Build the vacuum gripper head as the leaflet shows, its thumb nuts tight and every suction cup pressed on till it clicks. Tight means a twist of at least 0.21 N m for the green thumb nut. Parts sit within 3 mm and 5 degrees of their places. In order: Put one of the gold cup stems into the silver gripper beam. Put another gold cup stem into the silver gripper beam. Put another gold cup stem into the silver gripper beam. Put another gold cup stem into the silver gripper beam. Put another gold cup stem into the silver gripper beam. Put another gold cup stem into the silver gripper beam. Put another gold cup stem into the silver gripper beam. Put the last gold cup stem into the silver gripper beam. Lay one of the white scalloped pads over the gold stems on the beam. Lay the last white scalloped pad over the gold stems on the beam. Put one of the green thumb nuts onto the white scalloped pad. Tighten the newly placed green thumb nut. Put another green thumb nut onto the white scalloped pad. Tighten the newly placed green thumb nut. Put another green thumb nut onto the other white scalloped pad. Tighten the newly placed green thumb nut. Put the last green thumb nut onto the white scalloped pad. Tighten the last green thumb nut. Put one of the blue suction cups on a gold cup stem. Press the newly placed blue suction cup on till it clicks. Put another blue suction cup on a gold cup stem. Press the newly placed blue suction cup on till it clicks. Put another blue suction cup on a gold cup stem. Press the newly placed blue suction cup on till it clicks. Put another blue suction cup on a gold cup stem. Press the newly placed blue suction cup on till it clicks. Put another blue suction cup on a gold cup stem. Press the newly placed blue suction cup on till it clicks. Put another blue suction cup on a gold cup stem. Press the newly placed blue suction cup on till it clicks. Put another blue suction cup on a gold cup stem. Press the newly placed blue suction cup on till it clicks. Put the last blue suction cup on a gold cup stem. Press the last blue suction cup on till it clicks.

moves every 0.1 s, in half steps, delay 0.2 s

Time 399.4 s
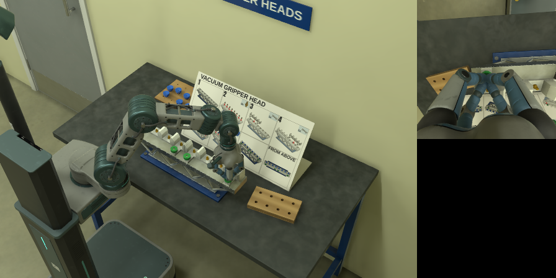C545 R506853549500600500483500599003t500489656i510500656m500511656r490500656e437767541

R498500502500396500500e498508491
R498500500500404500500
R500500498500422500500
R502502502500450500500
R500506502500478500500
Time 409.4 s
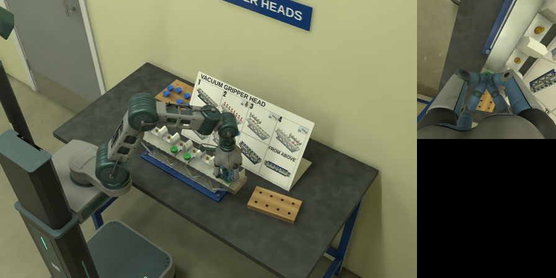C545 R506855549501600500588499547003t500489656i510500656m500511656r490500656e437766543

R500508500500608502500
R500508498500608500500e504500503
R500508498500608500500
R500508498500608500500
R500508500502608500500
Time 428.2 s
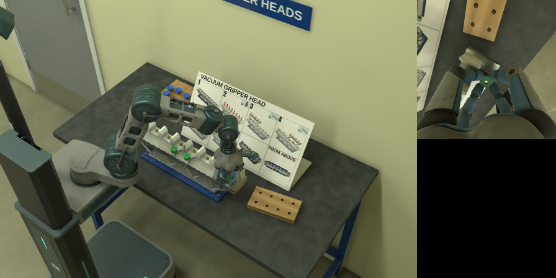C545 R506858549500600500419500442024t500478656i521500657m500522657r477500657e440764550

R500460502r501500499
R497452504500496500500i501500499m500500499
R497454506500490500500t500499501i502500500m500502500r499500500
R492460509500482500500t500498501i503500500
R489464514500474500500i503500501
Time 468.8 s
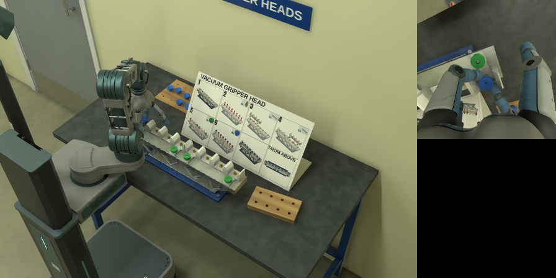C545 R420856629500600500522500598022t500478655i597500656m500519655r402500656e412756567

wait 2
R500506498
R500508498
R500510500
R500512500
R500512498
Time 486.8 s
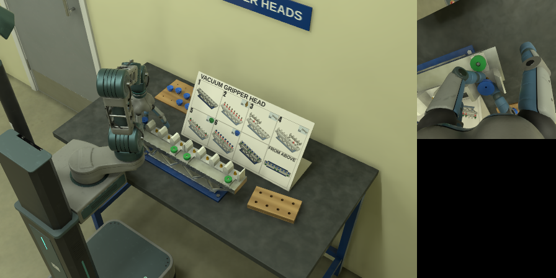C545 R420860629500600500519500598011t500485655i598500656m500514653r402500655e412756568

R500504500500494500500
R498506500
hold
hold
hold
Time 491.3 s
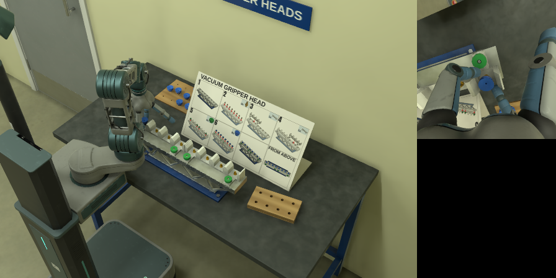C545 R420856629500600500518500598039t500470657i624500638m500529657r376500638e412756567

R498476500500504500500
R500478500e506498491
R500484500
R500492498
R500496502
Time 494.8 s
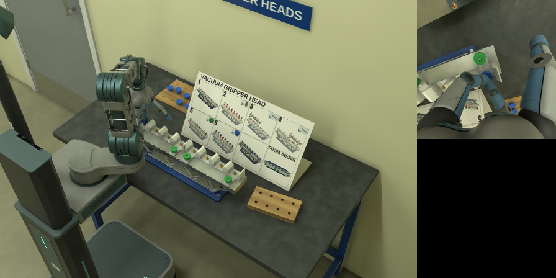C545 R420850629500600500522500598000t500494657i611500648m500507657r388500648e412756563

Ri493500504r503500502
R500502500i492500504r500500499
R500504502r502500501
R500504502i495500503r502500501
R500504500r505500503
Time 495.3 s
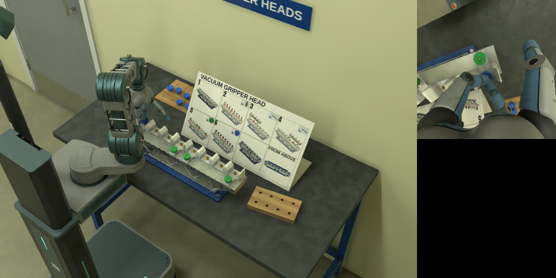C545 R420850629500600500522500598000t500494657i601500654m500507657r394500652e412756563

R500506498r504500502
R500506498
R500508500
R500510500r502500501
R500512498r502500501
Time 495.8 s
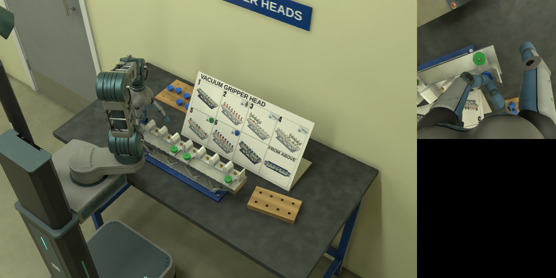C545 R420851629500600500522500598000t500494657i597500656m500507657r399500655e412756564

R500512498
R500514498
R500514498r501500500
R500514498
Rr501500500
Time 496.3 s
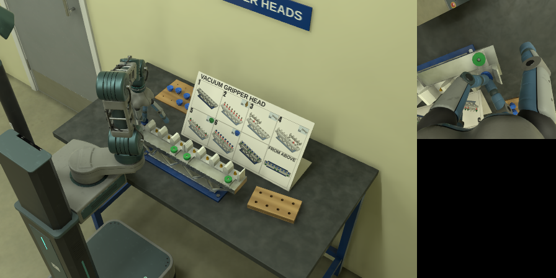C545 R420853629500600500522500598000t500494656i597500656m500507657r401500656e412756565

R500516500
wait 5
R500520498
R500524498
hold
hold
hold
R500510498
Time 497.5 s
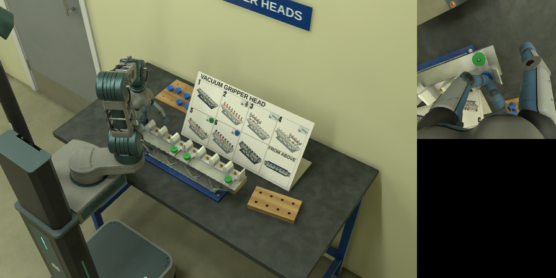C545 R420853629501600501522499598000t500494656i597500656m500506657r403500656e412756565

R500496498
R500482500
R500468502
R499462506
R499464516500498500500
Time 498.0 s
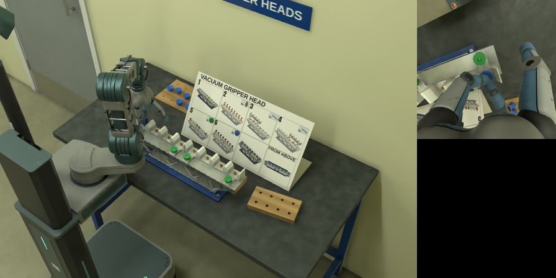C545 R420850629500600500522500598000t500494656i597500656m500507657r403500656e412757564

R495464536500494500500
R495466556500492500500
R499476577498490500500
R505488591498488500500
R510504598500486500500t500515490i507500496m500476483r493500497
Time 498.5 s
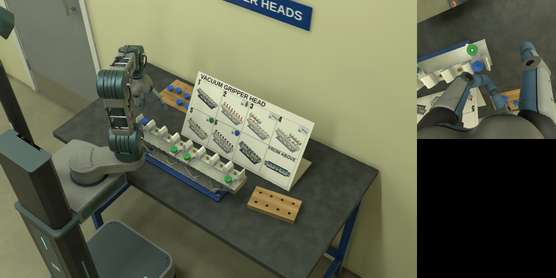C545 R419841638500600500517500598000t500494656i597500656m500507657r403500656e412756567

R516516599502486500500t500502497i518500489m500493494r485500492
R518522599502488498500t500489501i518500489m500510500r477500485
R519524601502488498500t500492501i514500490m500507501r481500486
R517524601502488498500t500487502i512500490m500514502
R518522599502488498500t500494501i510500492m500508501r493500494
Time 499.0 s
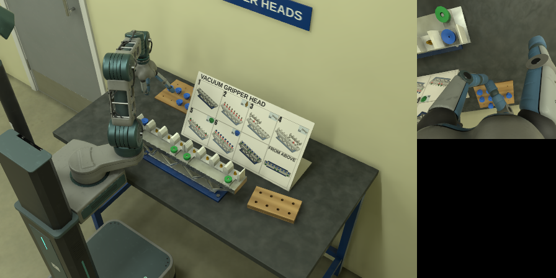C545 R422843663500600499506501600001t500489656i613500647m500510656r386500646e413758592

R518522599502488498500t500490500m500511500
R518524599502488498500t500496500i503500498m500505500
R518526599502488498500t500490500m500510500
R520528596502488498500m500508500e508554587
R524536588502490498500
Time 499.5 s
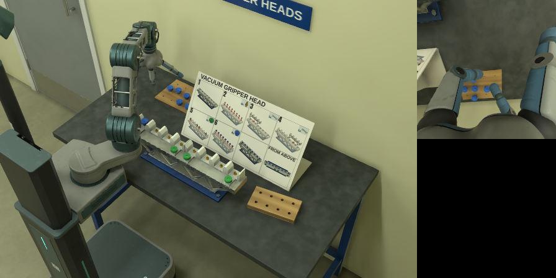C545 R427849689500600499495501600027t500477658i624500638m500523657r376500638e414766618

R530546577502492500500
R532556567
R534562557502498498500
R533564549
R530562543
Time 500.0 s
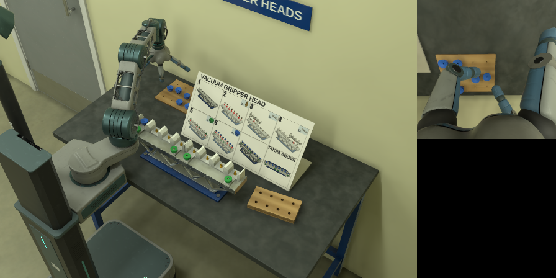C545 R434860710499600499487501599042t500470658i624500638m500530657r376500638e417781640

R523558531
R513550517
R507542507
R504534503
R500522500
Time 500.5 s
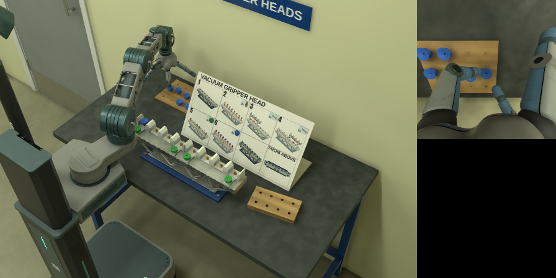C545 R440874718500600499487501599042t500470658i624500638m500531657r376500638e419795651

hold
R500500500
hold
hold
hold
hold
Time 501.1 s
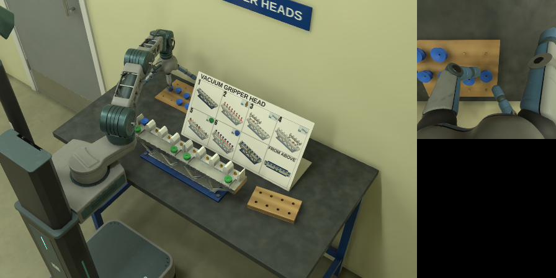C545 R440879718500600500487500599042t500470658i624500638m500531657r376500638e419796651

R500498500
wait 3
R502510502
R502520502
R502524502
R502524500
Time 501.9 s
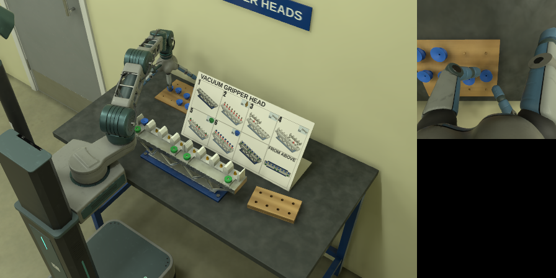C545 R440879718500600500487500599042t500470658i624500638m500531657r376500638e419797652

R502524498
R500522500
R500514500
hold
hold
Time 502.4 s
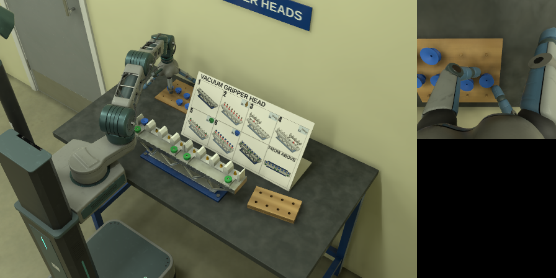C545 R440886719500600500487500599042t500470658i624500638m500531657r376500638e420800653

Rt500506500m500495500
hold
Rt500506500m500495500
Rt500506500m500495500
Rt500506500m500495500
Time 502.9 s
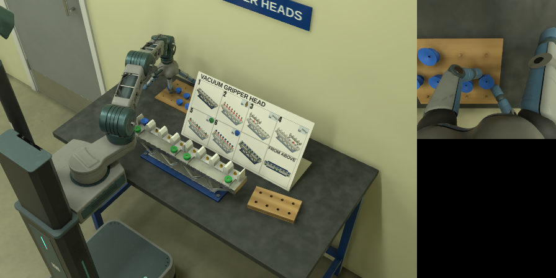C545 R440886719500600500487500599033t500475658i624500638m500527657r376500638e420800653

Rt500506500m500495500
Rt500504498m500494498r501500501
Rt500511493i497500502m500483491r505500505
Rt500518489i494500505m500473484r507500506
Rt500519489i493500506m500471482r507500506
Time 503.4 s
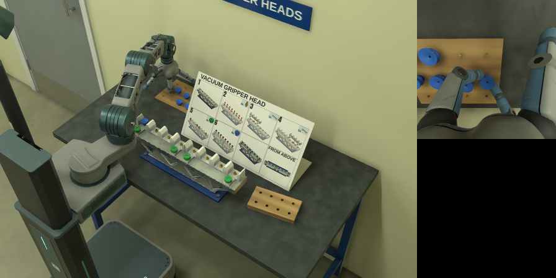C545 R440886719500600500487500599026t500479658i624500639m500524658r376500638e420800653

Ri493500505m500471483r507500505
Ri493500505r507500505
Ri493500505r507500505
Rt500513494i493500505m500479489r507500505
Rt500508497i493500505m500487494r507500505
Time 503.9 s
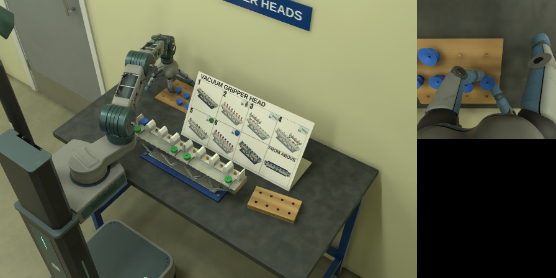C545 R440886719500600500487500599023t500480656i614500646m500522657r387500647e420800653

Ri493500504r507500504
Ri493500504r506500504
Ri493500504r504500502
R500492500i493500503r504500502
R500480500r501500500
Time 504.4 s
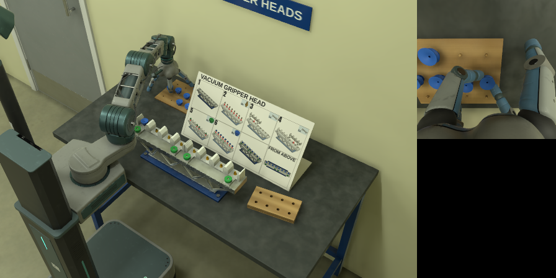C545 R440886719500600500487500599024t500480657i604500653m500523657r396500653e420800653

R500470500i496500502r502500501
R498468498r503500501
R498468498
R499468496
R498466491500502500500r502500501
